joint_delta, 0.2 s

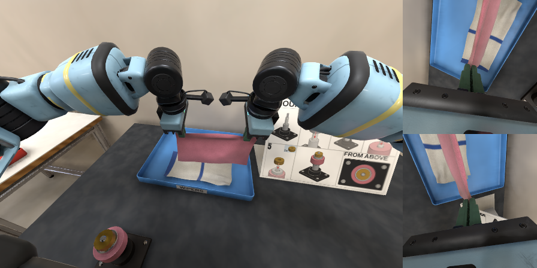R joints 124 23 -79 98 80 -97 -21, 544 -66 1046, 32 3 -95, 95 8 32, 2. L joints 130 35 -85 107 85 -93 -14, 527 140 1045, 31 1 -95, -95 -8 -31, 2. Torso joints 398. Base. Camera 202 16 1314, 77 14 -63, 18 -98 0

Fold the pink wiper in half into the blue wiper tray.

R500452480450425533513498 L485532496479426547428498
